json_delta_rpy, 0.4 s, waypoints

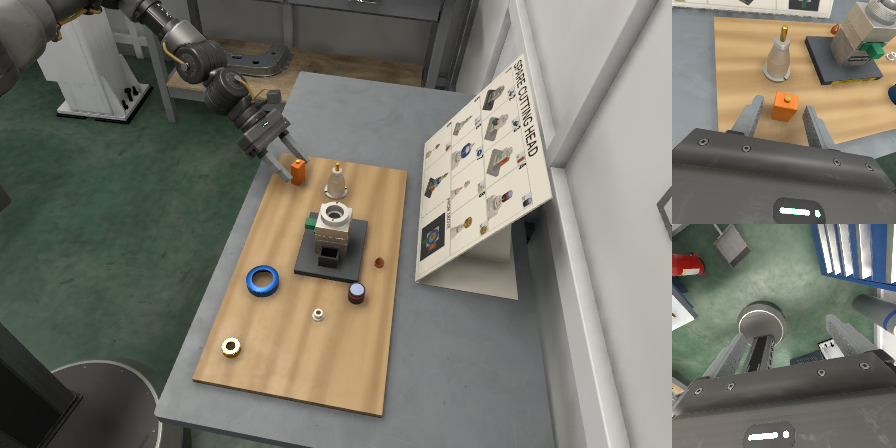R 453 -358 307, 0 0 -100, 0 -100 0, 110. L 424 562 52, 79 -14 -59, -18 -98 0, 56. Camera 741 -115 719, -20 63 -75, 94 35 5

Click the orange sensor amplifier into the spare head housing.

{"right": {"position": {"x": -0.1, "y": 0.1, "z": 0.2}}, "left": {"position": {"x": 1.2, "y": -0.2, "z": 1.4}, "rotation": {"roll": 0.5, "pitch": 3.1, "yaw": 0.0}}}
